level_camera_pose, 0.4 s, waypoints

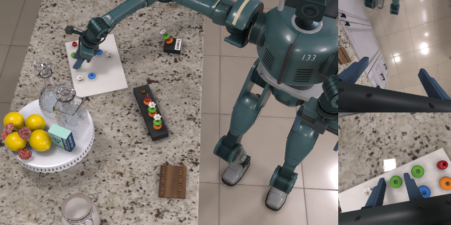R -353 1491 1260, -50 87 -2, -6 0 100, 40. L 410 1173 726, 0 100 0, 84 0 -54, 110. Base. Camera 1526, 0 83 56, 100 0 0
R412873565450587498494500600040 L602793431500600500584500446110 B500500500

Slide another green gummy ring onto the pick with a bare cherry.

R412877565450587497494500600040
